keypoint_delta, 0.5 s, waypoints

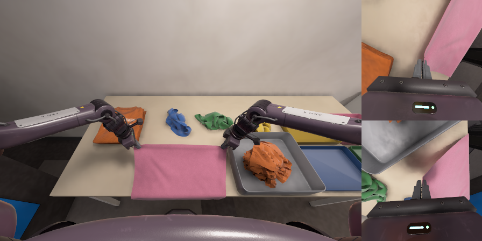R 229 621 336, -24 97 1, -39 -9 -91, 2. L -228 621 338, 24 97 0, 38 -9 -92, 2. Base. Head 0 50. Camera 763, 0 77 64, 100 0 0

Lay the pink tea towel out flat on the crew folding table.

R481573597547505492542507505 L523572594461508507456505494 B500500500
